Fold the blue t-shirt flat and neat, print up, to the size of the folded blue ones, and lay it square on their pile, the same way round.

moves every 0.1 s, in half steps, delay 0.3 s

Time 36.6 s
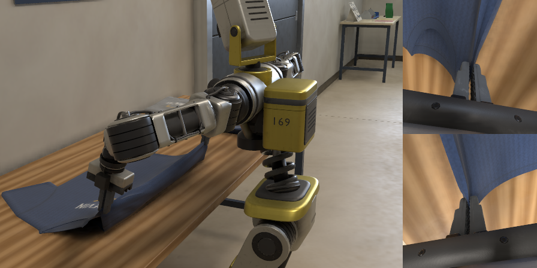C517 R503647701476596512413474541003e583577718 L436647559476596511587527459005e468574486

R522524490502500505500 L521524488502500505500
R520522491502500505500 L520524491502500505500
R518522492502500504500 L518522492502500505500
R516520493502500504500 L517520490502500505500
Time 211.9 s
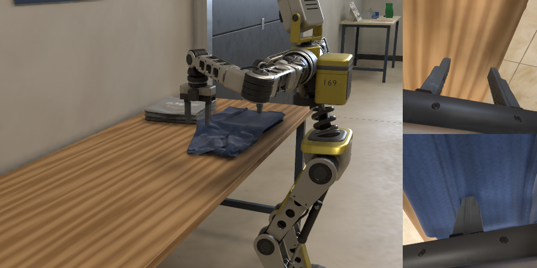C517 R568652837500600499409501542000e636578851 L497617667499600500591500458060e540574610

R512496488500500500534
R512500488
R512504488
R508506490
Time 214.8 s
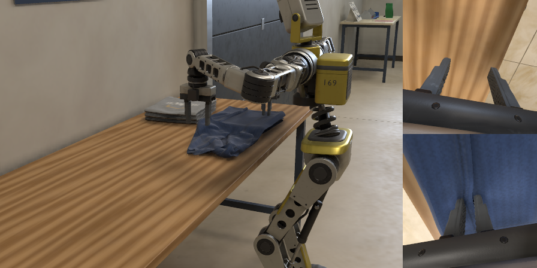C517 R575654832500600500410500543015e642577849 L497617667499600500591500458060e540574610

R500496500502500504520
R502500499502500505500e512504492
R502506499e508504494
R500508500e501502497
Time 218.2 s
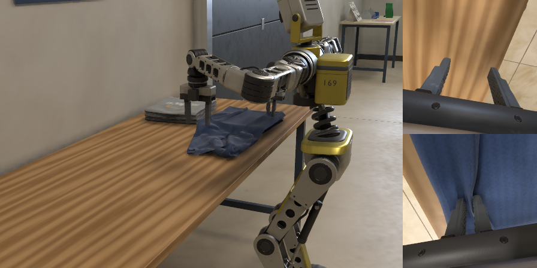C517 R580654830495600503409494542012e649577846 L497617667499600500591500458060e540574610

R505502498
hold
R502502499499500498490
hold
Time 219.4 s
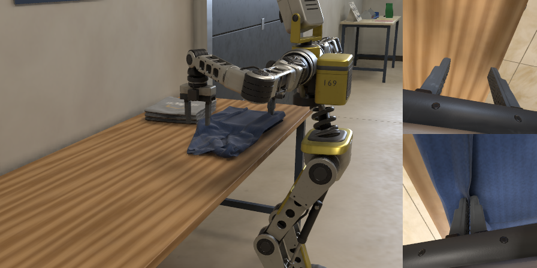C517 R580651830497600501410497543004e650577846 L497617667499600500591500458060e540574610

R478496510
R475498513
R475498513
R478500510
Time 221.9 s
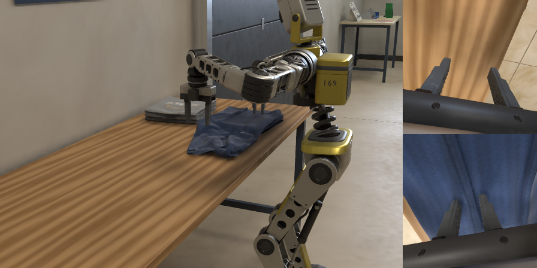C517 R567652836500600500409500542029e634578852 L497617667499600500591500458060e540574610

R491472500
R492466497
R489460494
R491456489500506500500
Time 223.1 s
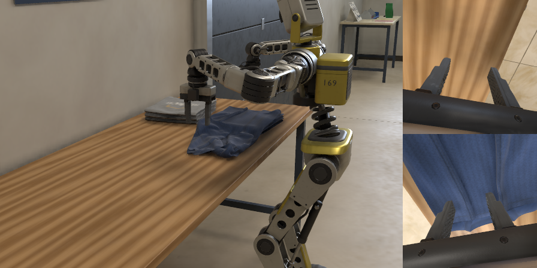C517 R558630831499600500415499552050e627574854 L497617667499600500591500458060e540574610

R484470465500510500500
R485476467500510500500
R488480473500508500500
R493488484
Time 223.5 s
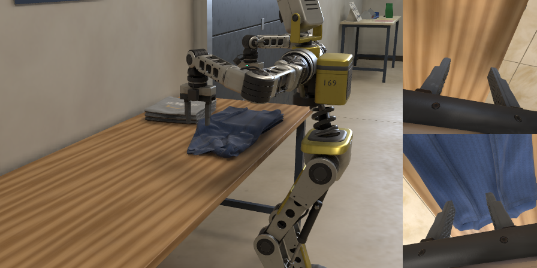C517 R555621823500600500420500560050e620571854 L497617667499600500591500458060e540574610

hold
hold
hold
L498500501
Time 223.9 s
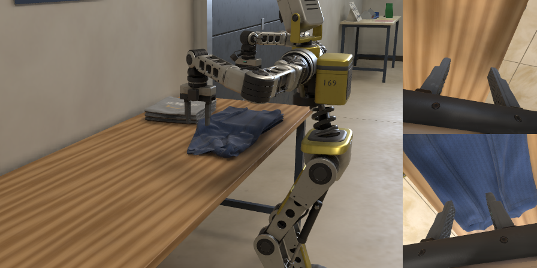C517 R552617818500600501424500565050e614568854 L497617667499600500591500458060e540574610

R498500501 B500500502
R496500500 L499500503 B500500504
R495500498500498500500 L498500505500502500500 B500500506
R494500496 L497500508 B500500508
R494500496500498500500 L495500509500502500500 B500500510
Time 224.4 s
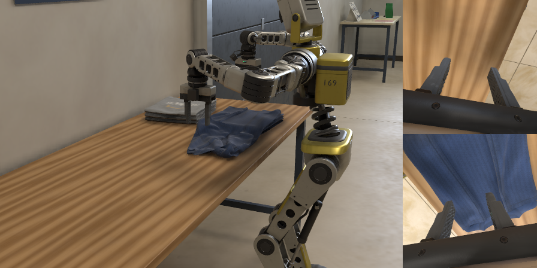C517 R551617818500600500423500564050e614568854 L497617667499600500591500458060e540574610

R494500496500498500500 L493500510500502500500 B500500512
R496500495500498500500 L493500514500504500500 B500500514
R496500495 L492500517500506500500 B500500515
R495500498500498500500 L489500520500506500500 B500500517
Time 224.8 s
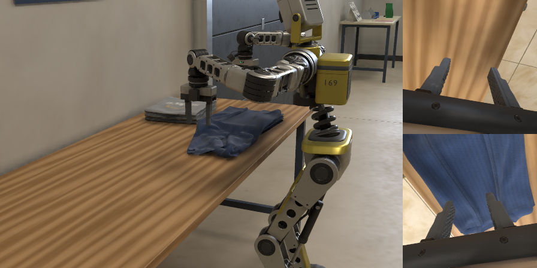C517 R548617815500600500421500561050e609568854 L498617665499600500591500459060e542574609

R495500498 L487500524500506500500 B500500518
R494500496 L487500524500506500500 B500500520
R497500497500498500500 L485500526500506500500 B500500521
R497500497 L484500529502508499500 B500500522
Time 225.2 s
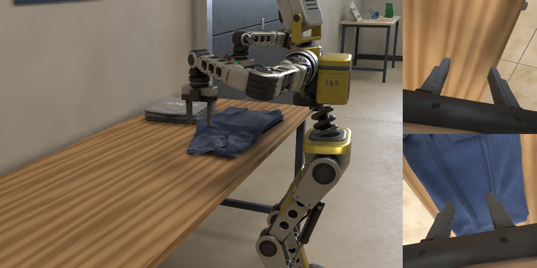C517 R543617812500600500418500557050e602568854 L499617664500600499591500459060e543573609

L483500532502508499500 B500500522
L483500532500508500500 B500500523
R499500498 L482500532500508500500 B500500524
R498500496 L482500534501510502500 B500500524
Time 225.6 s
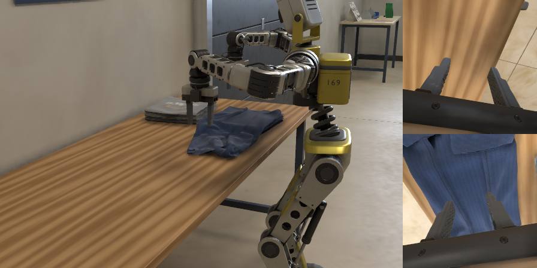C517 R536617807500600501413500550050e592568853 L499617663500600500592500461060e544571608

L481500535501510502500e471486519 B500500524
L481500535500510500500 B500500524
L481498535500510500500 B500500524
L481500535500508500500 B500500523
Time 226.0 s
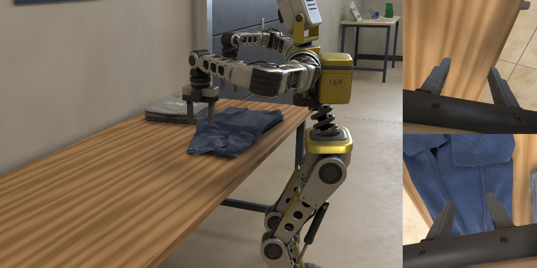C517 R530617801500600501410500544050e582568852 L500617663500600500592500461060e546570608

R501500502 L481500535500508500500 B500500522
L482500534500510500500 B500500522
R501500502 L482500534500510500500 B500500521
R501500502 L482500532500508500500 B500500520
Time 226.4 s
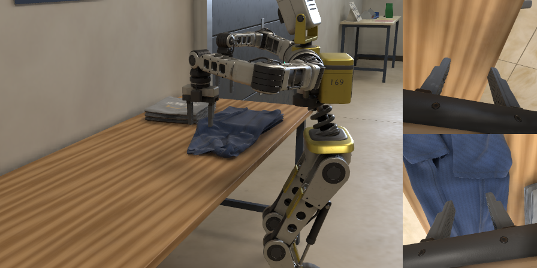C517 R525617795500600501407500537050e573568849 L500617662500600500592500462060e547567608

R502500504 L483500532500508500500 B500500518
R503500503 L484500529501508502500 B500500517
R503500503 L484500527501508502500 B500500516
R503500503500502500500 L485500524500506500500 B500500514
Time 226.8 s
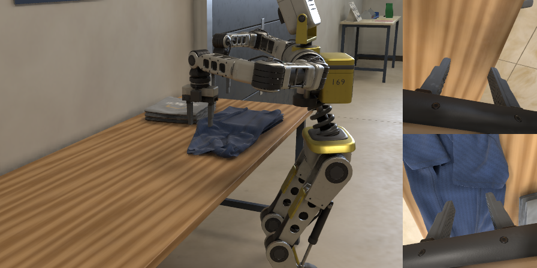C517 R521617791500600501405500532050e566568847 L500617663500600500592500461060e547566610

R502500505 L488500523500506500500 B500500512
R502500505500502500500 L490500522500506500500 B500500510
R504500505 L491500519500504500500 B500500509
R504500505500502500500 L491500515500504500500 B500500507
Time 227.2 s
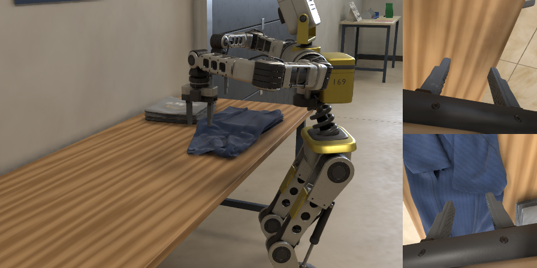C517 R518617787500600501404500527050e561568846 L499617664500600500592500460060e548566611

R502500505 L492500512500504500500 B500500504
R503500507500502500500 L494500511 B500500502
R505500506 L495500509500502500500
R504500505500502500500 L496500506
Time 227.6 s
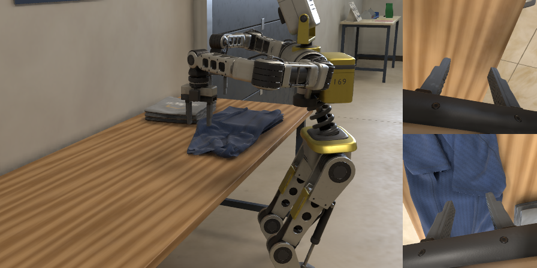C517 R518617786500600501404500526050e559568845 L498617665500600500591500459060e548565612

L497500503
R501500502 L499500503
hold
hold
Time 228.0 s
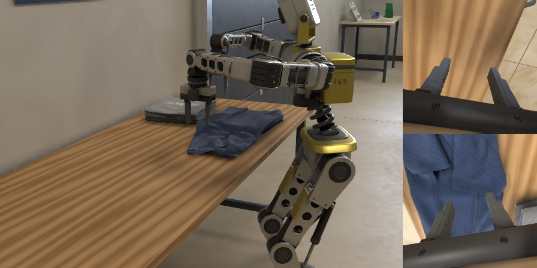C517 R518617787500600500404500527050e560569846 L498617666500600500591500458060e546565613

hold
R495502494 L508502512500500500490
R492502486500502500500 L518504525
R489504481 L525508535
R486506478500504500500 L530508541
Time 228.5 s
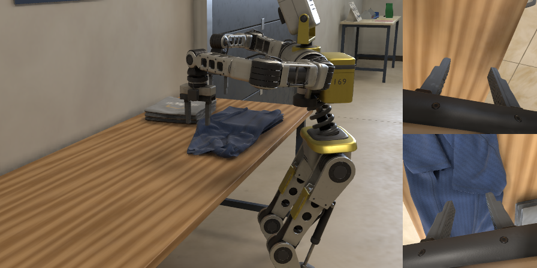C517 R518617787500600501404500527050e560569846 L498617667500600500591500458059e546565614

R482506475500504500500 L533508549
R481506473500504500500 L537510553
R482506469500504500500 L541512558
R480508465498504501500 L544512564
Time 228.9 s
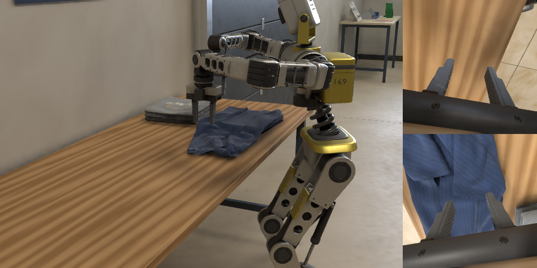C517 R515618783500600501404500530050e555568843 L503619675500600500591500458050e544565615

R477508464498504501500 L547514566
R475508465500506500500 L549514570e470494540
R475508463500506500500 L550514572502502499500e469490547
R476508461500506500500 L550512572e467498552
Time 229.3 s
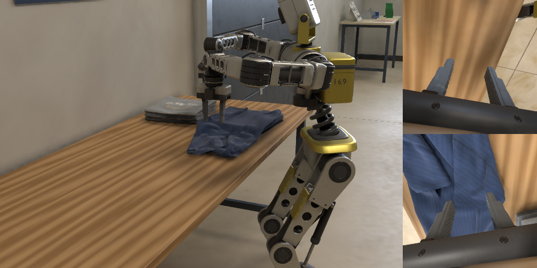C517 R512619777500600500405500532050e548567839 L511621686500600499591500458050e540565620

R476508462 L549514570e467498559
R476508462498504501500 L549514570e468500565
R477508464498506501500 L548512568
R478508466500506500500 L547512565
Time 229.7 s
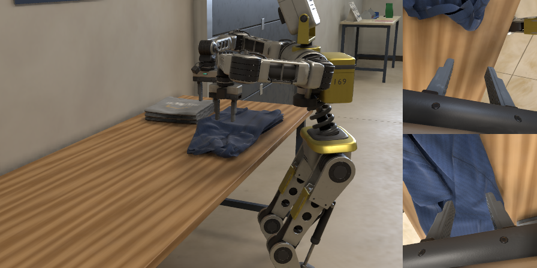C517 R506621768500600501407500536050e540567832 L523624703500600500590500457050e533564630

R479508468 L542512560
R482506471501504502500 L538510555
R484506474 L536510550
R485506476498504501500 L532508542
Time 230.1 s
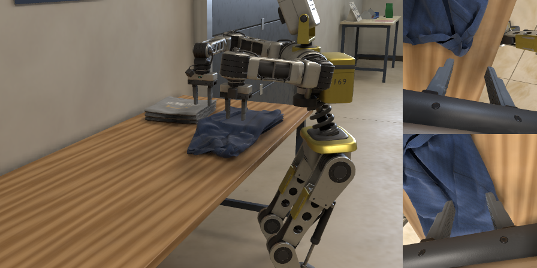C517 R501623761501600500408500540050e534567825 L532627716500600500591500457050e526564645

R487504480 L525506537
R489502485500502500500 L520506530
R494502492 L512504517
hold
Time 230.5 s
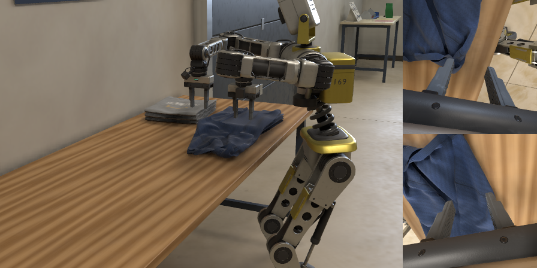C517 R497625754500600500409500542050e530568820 L541629728500600500591500457050e523565658

hold
hold
R506510499500502500500 L501500493
R510520498500504500500 L505502487
R514532496500506500500e502504504 L506504480
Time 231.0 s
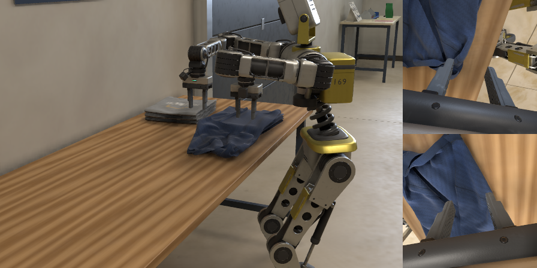C517 R496625753500600500410500543050e528568817 L543630731500600500591500458050e523566663

R518538496500508500500e502506504 L506504475
R520544495500508500500e499518503 L507504471
R520548495500510500500e499522503 L508504468
R522550495498510501500 L510506469
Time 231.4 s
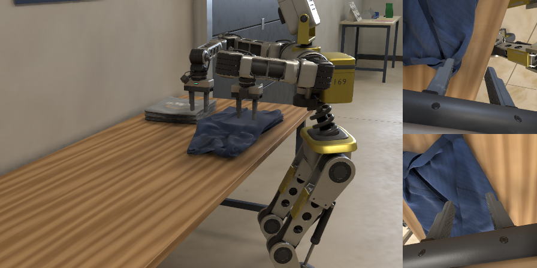C517 R498629753500600500411500545050e528569818 L544630728500600500590500457050e523566660

R522550495500510500500 L510506469
R520544495500508500500 L508504470
R518540496500508500500 L507504473
R516534497500508500500 L505504478
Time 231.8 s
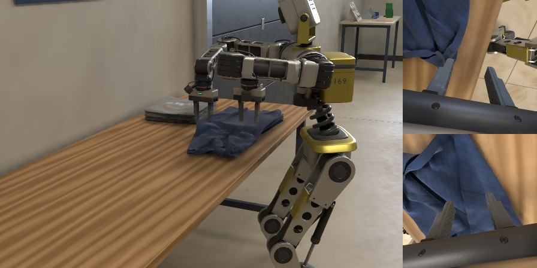C517 R502638752500600500414500551050e528573818 L545631723500600500591500457050e524566654

R512526497 L503504483
R506514499500502500500 L503502492500502500500
R502504499 L503500497
hold
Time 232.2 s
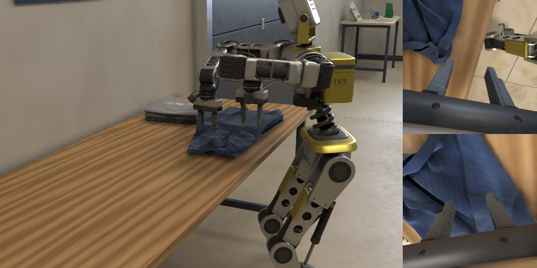C517 R507648751500600500418500557050e528577818 L547632716500600500591500458050e525566648

hold
R500500500500500500505 L494506507500502500494
R500502500499500498500 L489510514501506502500
R501506502 L487516519501508502500
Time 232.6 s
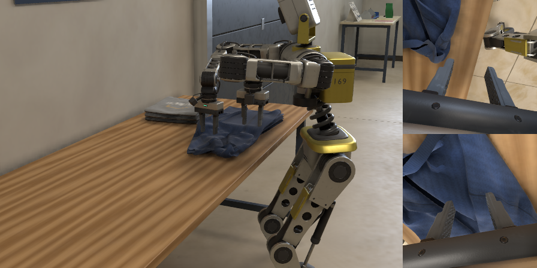C517 R507650750500600500418500558050e528578818 L548632715500600500590500457050e525566647

R499506503498500496500 L487518519501510502500
R501506502498500496500 L486522522502512504500
R500506500498500496500 L483526525502514504500
R500508500498500495500 L485530524502514504500
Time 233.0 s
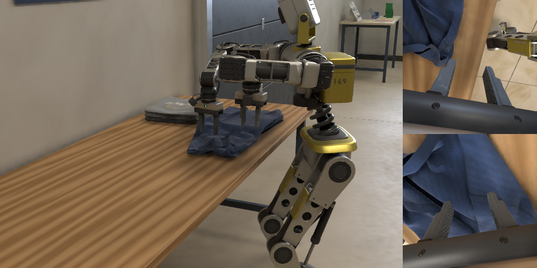C517 R507650750501600500418501558055e528579818 L546634717499600501588501453044e524568649

R500508500496500495500 L484532523502516504500
R500508500497500497500 L486536522500516504500
R501508502498500495500 L488538521500516504500
R501508502498500495500 L488538517502510504500
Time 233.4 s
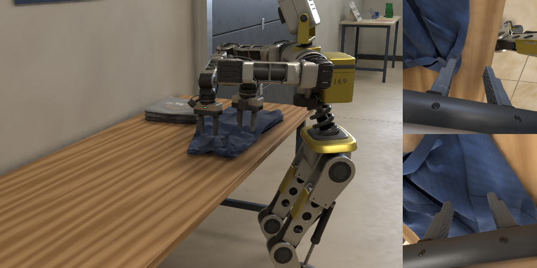C517 R508652751504600498418504557055e528580818 L542640722497600502583503445044e523571654

R501508502498500495500 L491538513503506501500
R498508501498500496500 L494538511
R498508501498500496500 L495538509e499518513
R501506502498500496500 L495534504e500512509
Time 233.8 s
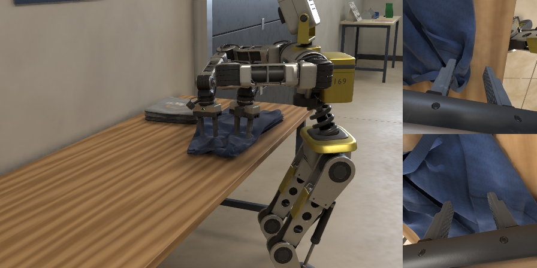C517 R508654751508600496419509557055e529581818 L539648727494600502577506436044e522576658

R501504502498500496500 L498530501
R500504500 L500526500
R500504500499500498500 L500520500
L500510500
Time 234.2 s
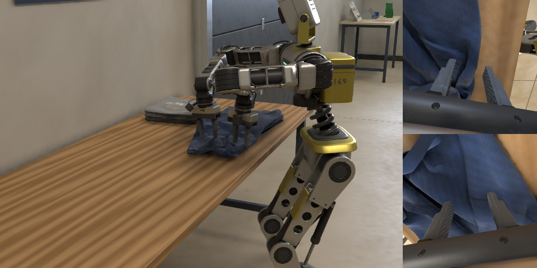C517 R508655751511599495419512557055e529582819 L538656728494600503576506435044e522580661

hold
hold
L500500500
R500502500
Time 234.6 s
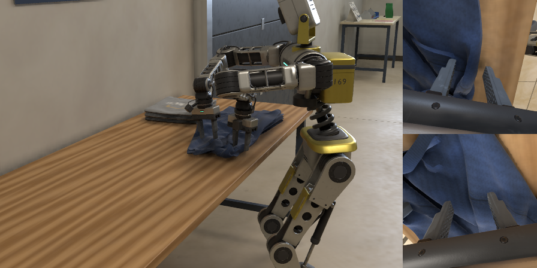C517 R508656751512599494419513557055e529583819 L538660728495600503576506435044e522582661

L500502500499500503500
R500504500 L500504500499500503492
R500506500
R500506500 L500500500500500500492
R500506500 L500500500
R500508500 L500500500500500500490
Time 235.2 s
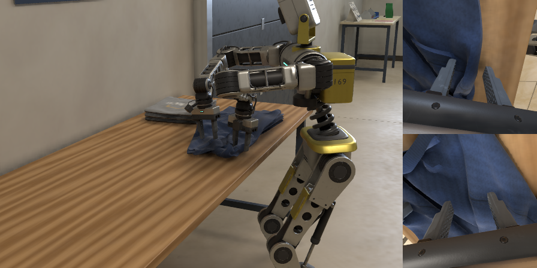C517 R508656751512599494419513557055e529583819 L538661728493600503576507435044e522582662

R500508500 L500500500500500500490
R500508500 L500500500500500500491
R502508499 L500500500500500500491
R502510499501502497500 L500500500500500500497
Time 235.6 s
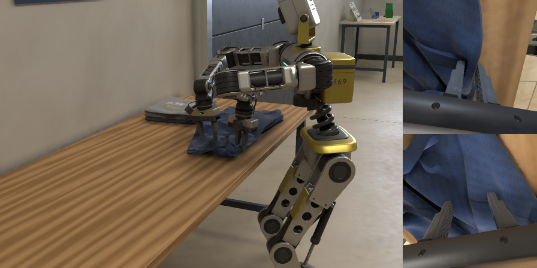C517 R508658751512599494419513557055e529584818 L538661728493600503576507435018e522582662

R500508500
R500508500500500500500
R500506500
R500506500
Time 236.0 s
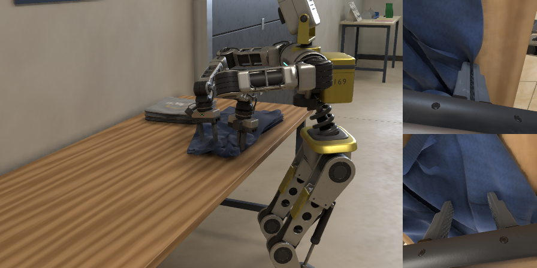C517 R508660751513599494419514557055e529585818 L538661729493600503576507435003e522582662

R500504500
hold
hold
hold
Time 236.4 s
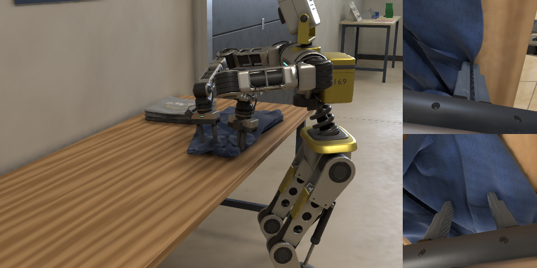C517 R508661751513599494419514558055e529586818 L538661729493600503576507435003e522582662

R500502500
hold
R500502500
R500502500
R500504500
